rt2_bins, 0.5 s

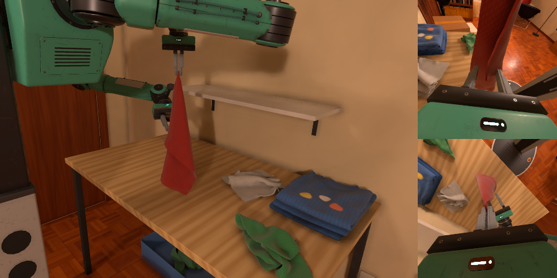R 432 -72 494, 0 0 -100, -77 64 0, 3. L 447 -27 278, -31 -83 -47, -94 34 1, 42. Base. Camera -223 -848 584, 69 65 -32, 69 -72 4

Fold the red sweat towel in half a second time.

0 128 128 128 128 128 128 255 128 128 127 128 128 128 176 128 128 128
